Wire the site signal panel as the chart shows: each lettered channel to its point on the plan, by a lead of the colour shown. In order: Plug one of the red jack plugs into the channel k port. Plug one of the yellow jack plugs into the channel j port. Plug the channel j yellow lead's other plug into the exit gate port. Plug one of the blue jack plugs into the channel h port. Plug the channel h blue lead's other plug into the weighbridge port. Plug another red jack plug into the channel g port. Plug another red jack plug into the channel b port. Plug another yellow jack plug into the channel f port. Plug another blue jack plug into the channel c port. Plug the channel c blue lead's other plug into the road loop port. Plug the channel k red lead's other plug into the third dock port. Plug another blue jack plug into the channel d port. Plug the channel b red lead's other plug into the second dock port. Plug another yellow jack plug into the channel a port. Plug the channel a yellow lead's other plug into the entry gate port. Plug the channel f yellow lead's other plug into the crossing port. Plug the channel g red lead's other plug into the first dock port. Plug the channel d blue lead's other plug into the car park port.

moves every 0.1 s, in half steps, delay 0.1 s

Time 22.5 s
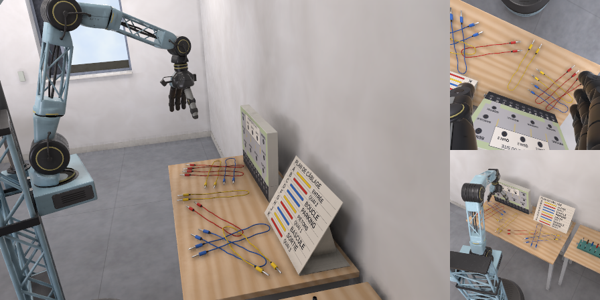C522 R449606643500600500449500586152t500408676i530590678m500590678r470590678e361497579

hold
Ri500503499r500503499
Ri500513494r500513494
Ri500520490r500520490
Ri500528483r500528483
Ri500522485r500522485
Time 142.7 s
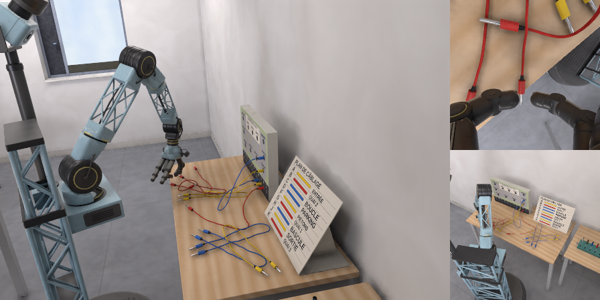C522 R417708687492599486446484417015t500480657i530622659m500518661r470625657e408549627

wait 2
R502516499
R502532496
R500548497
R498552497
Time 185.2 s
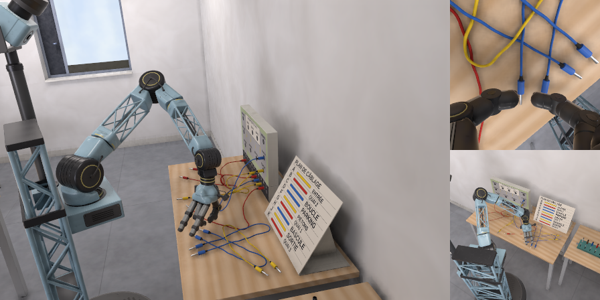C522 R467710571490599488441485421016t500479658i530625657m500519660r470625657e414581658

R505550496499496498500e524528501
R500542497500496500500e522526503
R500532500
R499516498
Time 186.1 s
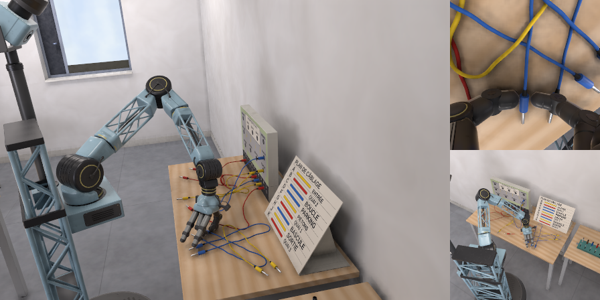C522 R468721570491599488443485419015t500480658i530625657m500518660r470625657e420588658

Rt500504500m500495500
Rt500504500m500495500
Rt500501499i500499501m500496498
Rt500505496i500496503m500488492r500496503
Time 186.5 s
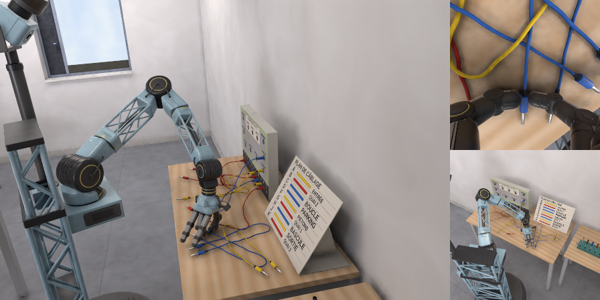C522 R468721570491599488443485419008t500483658i530625657m500514661r470625657e420588658

Rt500510493i500492507m500482487r500493506
R500498500t500511493i500493506m500482488r500493506
R500492500t500512494i500492506m500481490r500492506
R498482501i500492506r500492506
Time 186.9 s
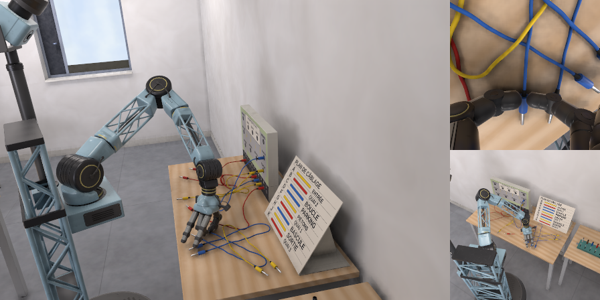C522 R468721570491599488443485419005t500483656i530618663m500512659r470618663e420588658

R500468503i500492506r500492506
R502458503i500492505m500481489r500492505
R501452502r500492505
R501456502e477482506
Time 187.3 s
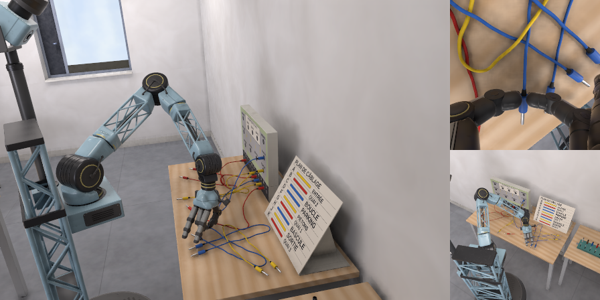C522 R468714571491599488443485419005t500483657i530607670m500512660r470608670e417584658

R500472500i500495503r500494503e483492508
R500490500i500493504e494498502
Rr500495502
Rr500495502
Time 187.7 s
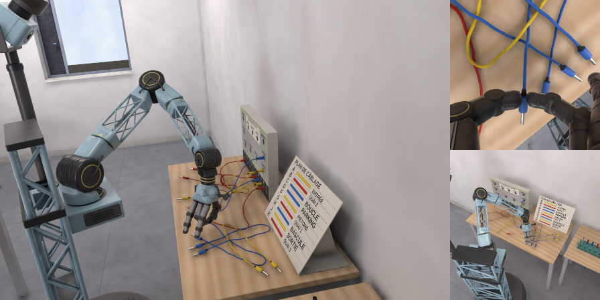C522 R468709571491599488443485419005t500483657i530601674m500512660r470601674e414581659

R500498503r500495502
R500494513500498500500
R498486527500496500500
R498472550500492500500
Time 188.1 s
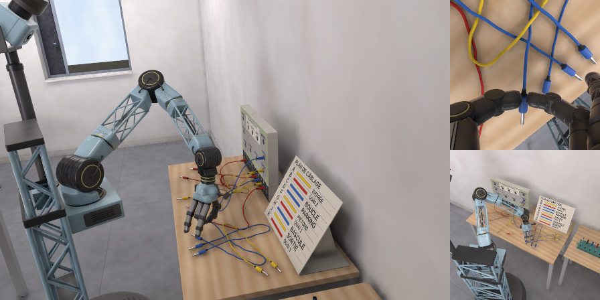C522 R468708572491599488444485419005t500483657i530599675m500512660r470596676e413581659

R499460570500488500500
R500448584500484500500e421478532
R498444591501484502500e416478533
R497442596501484502500e413478528
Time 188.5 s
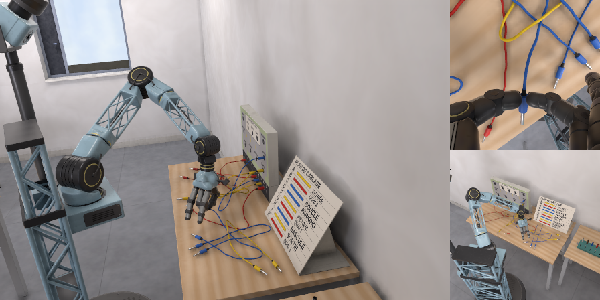C522 R468699587492599487451485414005t500483657i530599675m500512660r470595676e400577664

R493442602501484502500e412478521
R496442605501482502500e415480518
R499442605501482502500
R499444602500482503500
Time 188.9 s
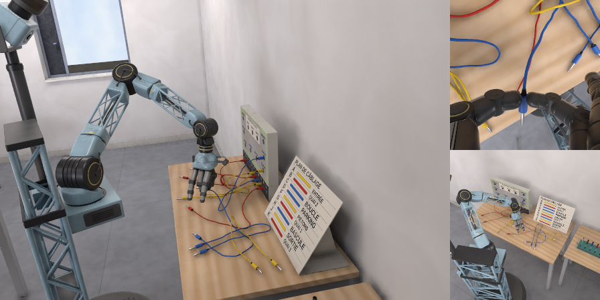C522 R467687608493599486462485409005t500483657i530599675m500512660r470595676e382572670

R496446602500484503500
R498446601501484502500e445490505
R502446600502484503500e454492503
R504442599502482503500e460490498
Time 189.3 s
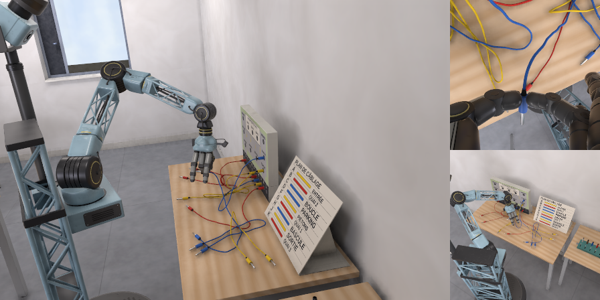C522 R467676629494599485473484405005t500483657i530599675m500512660r470595676e368570672

R501440598501482502500e463488496
R496442595501484502500e465488497
R493446595501484502500e470492498
R495446598501482502500e475494497
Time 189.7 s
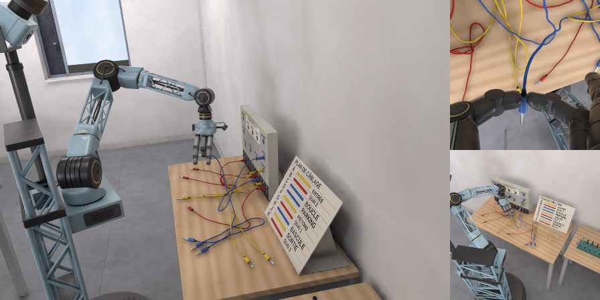C522 R467664649495599484485484402005t500483657i530599675m500512660r470595676e360568672

R495442601501482502500e480496498
R497442604501484502500e489496499
R502444603501484502500e497500500
R501446601501484502500e506502501
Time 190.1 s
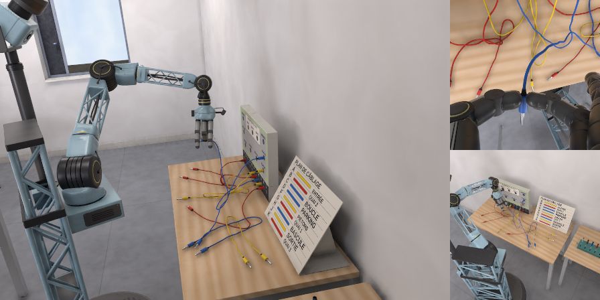C522 R467652670496599484497484401005t500483657i530599675m500511660r470595676e355567672

R499446600502482503500e508504501
R499442600502482503500
R499442600501482502500
R500456591501474502500
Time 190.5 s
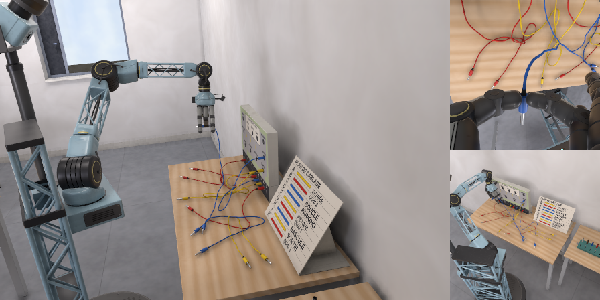C522 R467640691497599483509484402005t500483657i530599675m500511660r470595676e357568672

R502478577502464503500
R508512552501446504500e515506503
R514540534501432504500e508506504
R516564523501422504500
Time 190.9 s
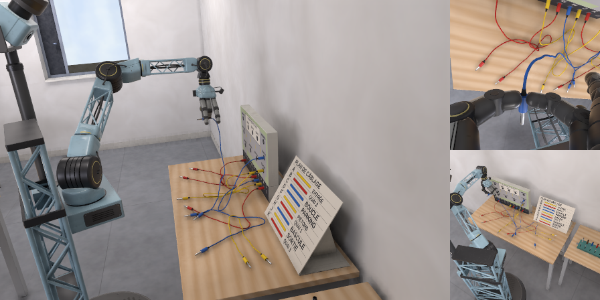C522 R468638705500598482539483409005t500483657i530599675m500511660r470595676e361570673

R518572519498416504500
R518578514497412502500
R518580514497412502500e502498499
R520578512498412501500e504500499
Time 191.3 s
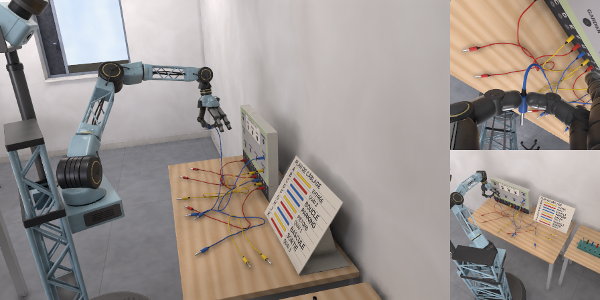C522 R472653709507598482584485448005t500483657i530599675m500511660r470595676e362570673

R524576511497412500500
R521576511496412498500
R519578508496412498500
R519580508496412498500
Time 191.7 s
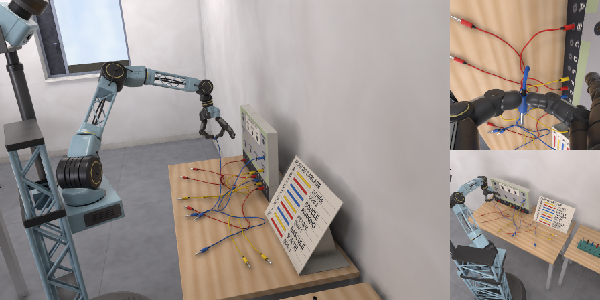C522 R476669712516598487599485507005t500483657i530599675m500511660r470595676e365570672

R520582510496414498500e525492490
R524582511496414495500e535494490
R527582515498412494500e547494486
R534582511499414496500e564496478
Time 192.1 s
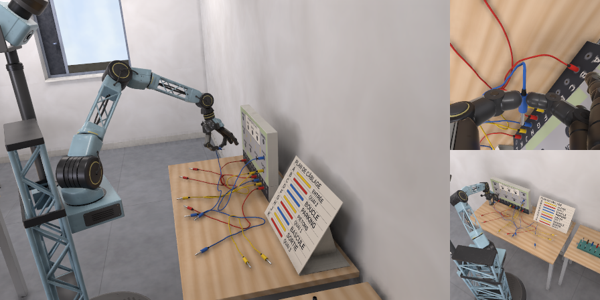C522 R481685715523597495576485564005t500483657i530599675m500511660r470595676e371569670

R539582510499416496500e580502475
R544578511499420496500e592506471
R545572513501424494500e598510466
R550568512502430496500e604516464
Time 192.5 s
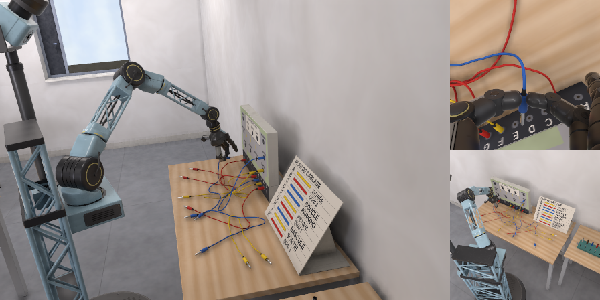C522 R489701718525597507527486595005t500483657i530599675m500511660r470595676e386570666

R554564511502434496500e606524463
R555552508503448498500e595528466
R549536507503466498500e571528474
R536520507504482499500e547524486
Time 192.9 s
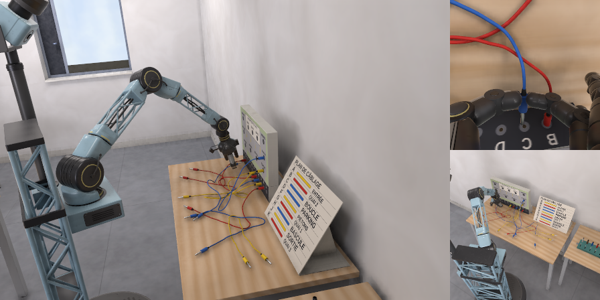C522 R499713721521596517486486598005t500483657i530599675m500511660r470595676e405575660

R525510509e525516493
R512504503t500513493i500499500m500480488e513510497
R506502501e506502498
hold
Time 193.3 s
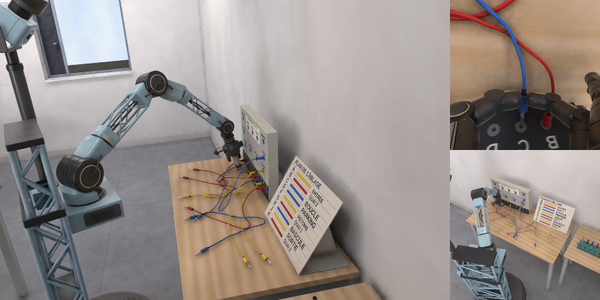C522 R504715722521596519481485597005t500483657i530598675m500511660r470595676e412579658

Ri500497501m500479487
hold
hold
R503500500
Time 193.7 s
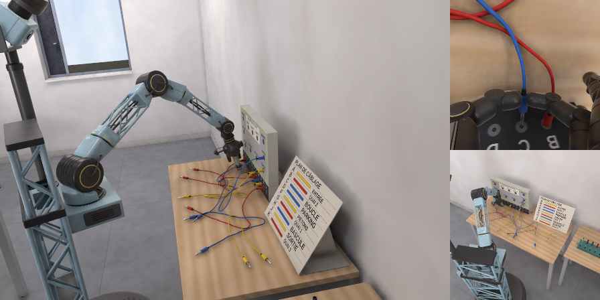C522 R504715722521596520481484597005t500483658i530595676m500512660r470595676e412579658

R506500498
R509500498
R510500500
R511500501
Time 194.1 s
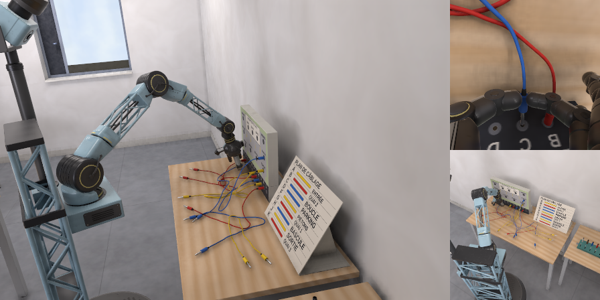C522 R505715722521596520481484597005t500483658i530595676m500512660r470595676e413579658

R513500500
R514496499
R510492500500500497500
R506488498
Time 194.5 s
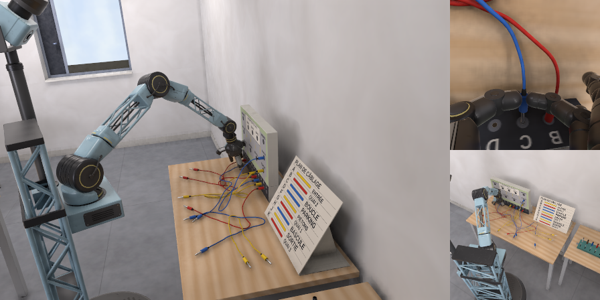C522 R507715722521596520481484597005t500484658i530595676m500512660r470595676e414580658

R505484496500500497500
R505486496500498497500
R506486498501498494500
R507488499502496493500
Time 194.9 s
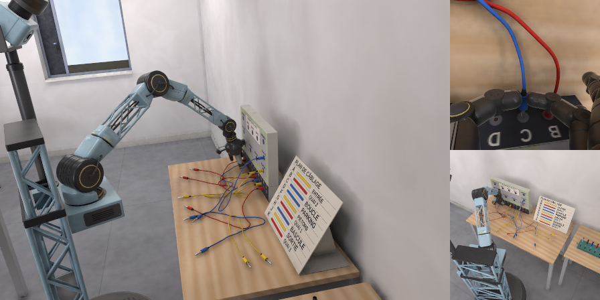C522 R507713722522595520479484597005t500483658i530595676m500512661r470595676e413579657

R510494503502494493500
R512500503502494493500
R512500503502494493500
R508500501501496494500
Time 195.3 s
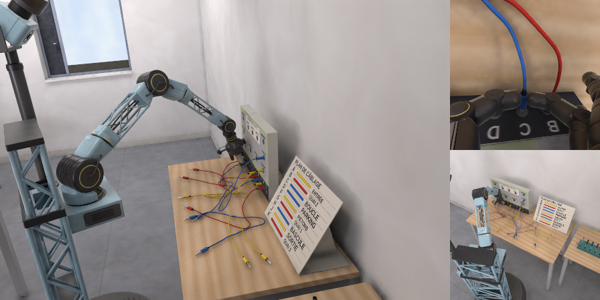C522 R509712722526594522475484596006t500483659i530595676m500512661r470595676e414578656

hold
R503500500500498497500
hold
hold
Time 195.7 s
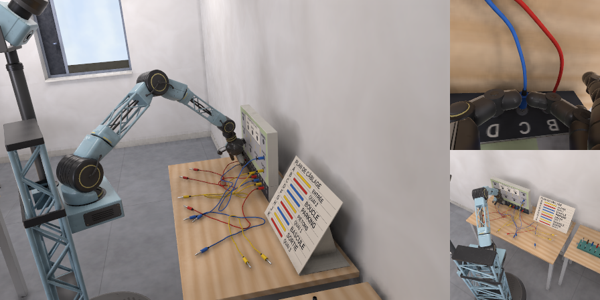C522 R510712722527594523474484595006t500483659i530595676m500512661r470595676e414577656

Rt500515491
Rt500508496m500488494
R504498499500500500500t500499500m500499500
R503498498m500501500
R500500497
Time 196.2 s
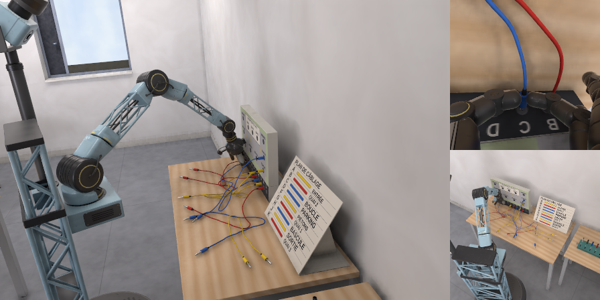C522 R510711722527594523474484595006t500482659i530595676m500512661r470595676e414577656

R496502498t500498500m500501500
R494502499499498498500m500501500
R492502499500496497500m500501500
R486500498501494494500m500501499
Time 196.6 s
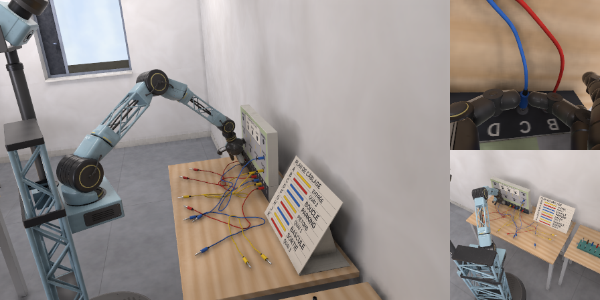C522 R509712722528593523473485595010t500481659i530595676m500514661r470595676e413577656

R484502500502494493500t500505500i500530481m500498499r500529481
R484504502502494493500t500506500m500498499
R490508500502494493500t500506499m500499499
R497508500502492493500t500501498i500507494m500497498r500508494
